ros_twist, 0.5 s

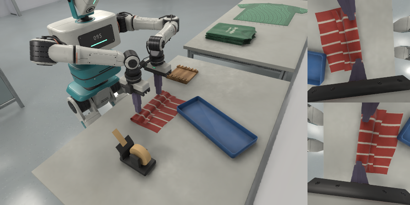R 488 -80 40, -2 -1 -100, 99 10 -2, 0. L 470 83 41, -2 -1 -100, -99 -11 2, 0. Base. Camera 1065 -519 659, -57 53 -63, 73 68 -8

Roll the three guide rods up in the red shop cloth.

right_twist: {linear: {x: -0.003, y: 0.000, z: -0.005}, angular: {x: 0.01, y: -0.04, z: 0.02}}
right_gripper: {position: 0.000}
left_twist: {linear: {x: -0.003, y: -0.001, z: -0.006}, angular: {x: 0.01, y: -0.04, z: 0.00}}
left_gripper: {position: 0.000}
cmd_vel: {linear: {x: 0.000, y: 0.000}, angular: {z: 0.000}}
